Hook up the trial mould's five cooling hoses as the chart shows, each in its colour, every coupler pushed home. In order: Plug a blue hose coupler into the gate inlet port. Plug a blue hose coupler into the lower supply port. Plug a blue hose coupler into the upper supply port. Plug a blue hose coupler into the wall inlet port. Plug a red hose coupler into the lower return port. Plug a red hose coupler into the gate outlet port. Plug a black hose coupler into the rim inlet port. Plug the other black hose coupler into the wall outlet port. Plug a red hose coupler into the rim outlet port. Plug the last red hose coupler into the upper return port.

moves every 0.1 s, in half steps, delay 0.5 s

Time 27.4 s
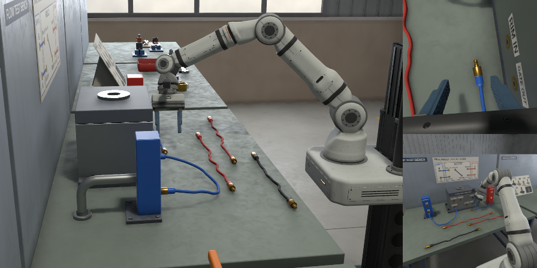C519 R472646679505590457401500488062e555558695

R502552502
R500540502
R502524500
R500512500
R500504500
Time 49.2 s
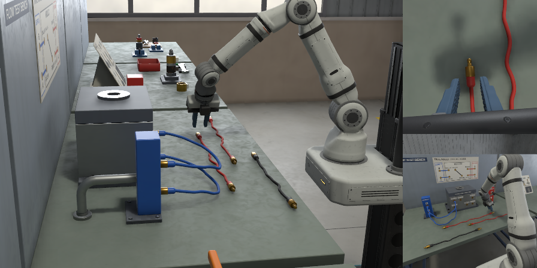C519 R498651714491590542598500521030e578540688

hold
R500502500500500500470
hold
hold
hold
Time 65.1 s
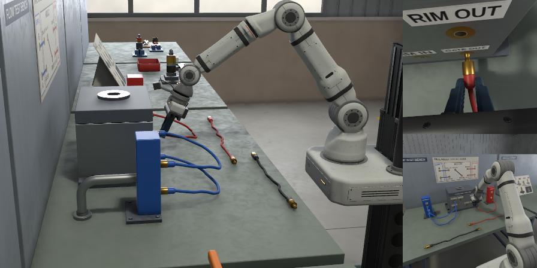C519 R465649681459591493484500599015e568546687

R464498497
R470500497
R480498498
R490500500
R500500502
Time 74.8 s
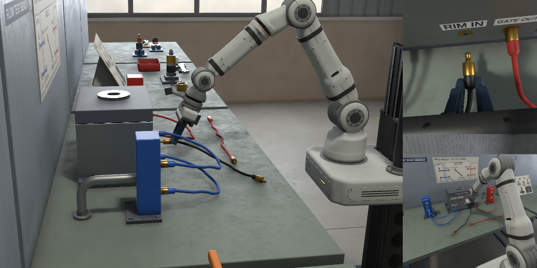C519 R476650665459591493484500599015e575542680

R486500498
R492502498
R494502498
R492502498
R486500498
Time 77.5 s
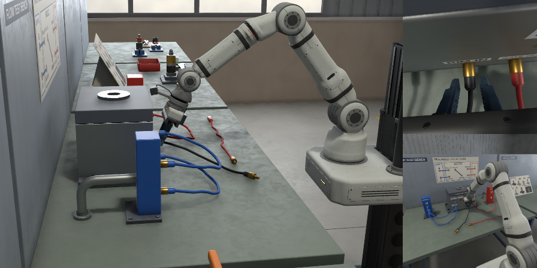C519 R464650663459591493485500599030e567548679

R538490481500470500500
R536496477500466500500
R536500477500464500500
R538502475500462500500
R538500477500462500500
R538500477500464500500
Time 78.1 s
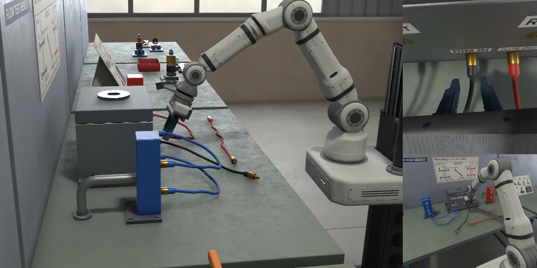C519 R470645662459591490478500597030e573544680

R538502477500464500500
R538500475500462500500
R538500477500462500500
R538502477500464500500
R538502477500464500500
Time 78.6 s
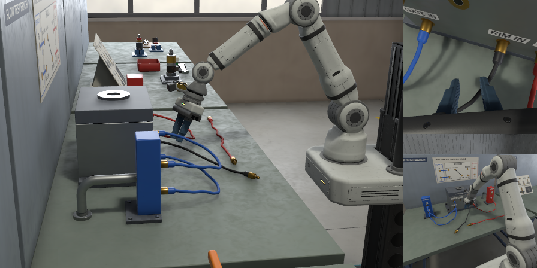C519 R479644656464591478447500585030e578540681

R540500477500464500500
R540500479500464500500
R538500479500462500500
R538502479500462498500
R540502477500464498500
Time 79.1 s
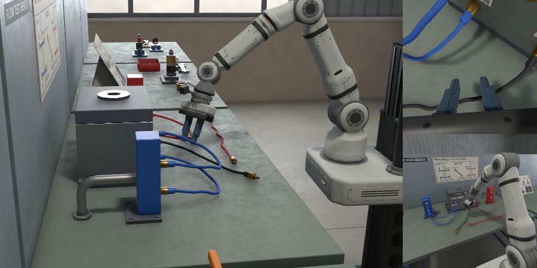C519 R489645649473591467422500562030e581539681

R540502479500464500500
R540500479500464500500
R538500479500464500500
R540500479500462500500
R540500481500462498500
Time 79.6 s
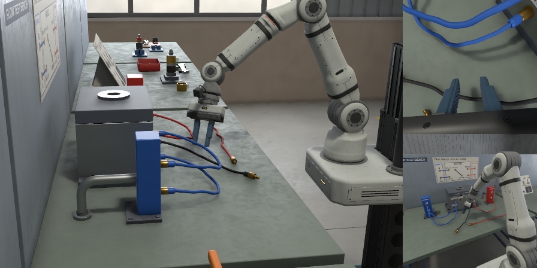C519 R500645644486591460405500532030e583538680

R540500481500464498500
R538502481500464500500
R540502479500464500500
R540500481500464500500
R538500481500464500500
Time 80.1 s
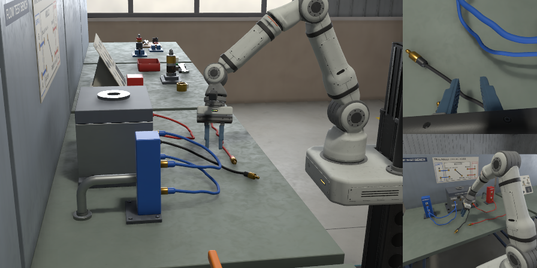C519 R510645638500591458400500498030e584538679

R538500481500464500500
R540502481500462498500
R540502483500462498500
R538500483500464500500
R532500485500470500500
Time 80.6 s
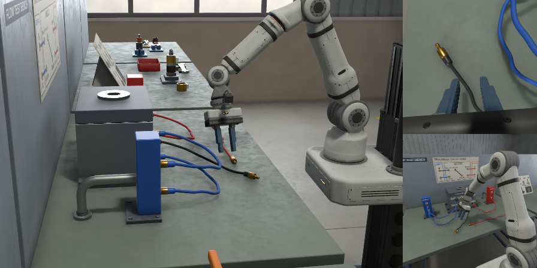C519 R520646632515591461406500465030e585538676

R524500490500476500500
R516500494498484500500
hold
hold
hold
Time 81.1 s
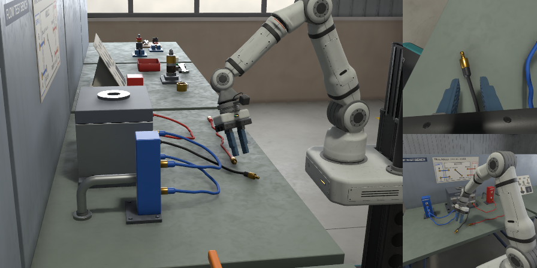C519 R531646628527591468423500436030e586538673

R500518498
R500536498
R498552498
R498556498
R500552498
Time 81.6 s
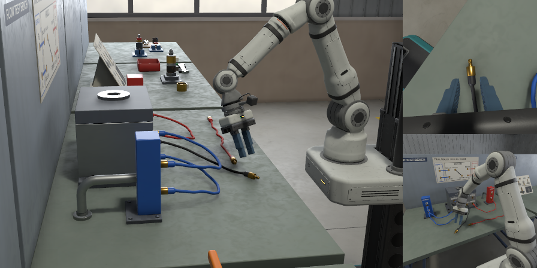C519 R534646626531590471432499427030e586538672

R500540498
R500524500
R500512500
R500506500
hold
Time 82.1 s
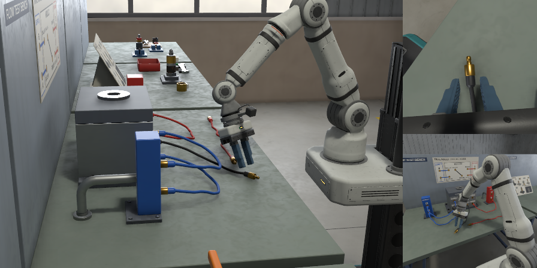C519 R534656626531590471432500427030e581541669

R500502500502500500470
hold
R500502500500500500500
hold
hold
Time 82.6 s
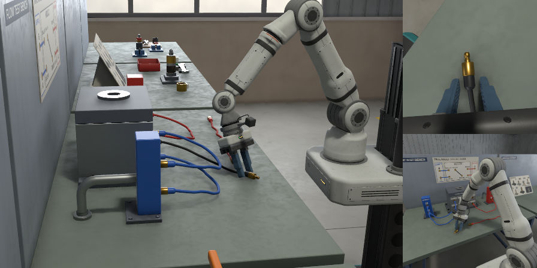C519 R534662625531590471432499427030e577543668

hold
hold
hold
R496478502
R490456504500502500500
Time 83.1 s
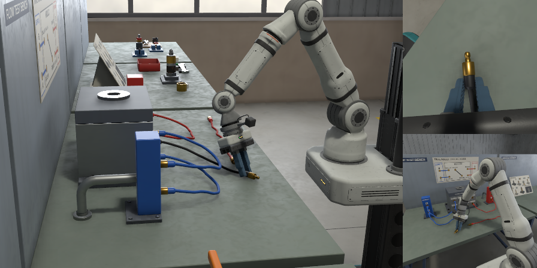C519 R534662625531591471432500427016e577543668

R480450510500514500500
R472458513500526500500
R468472515500532500500
R470480515500536500500
R470486515500538500500
R470488515500536500500
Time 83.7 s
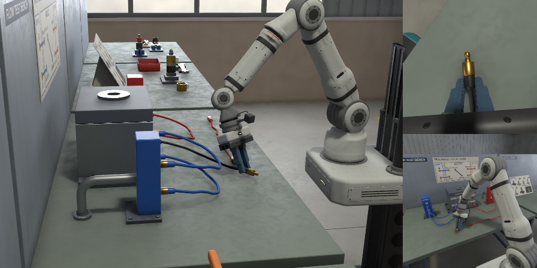C519 R533658626531591471431500427015e579542669

R470486515500536500500
R470486515500536500500
R472486515500536500500
R470488515500536502500
R470486517500536502500
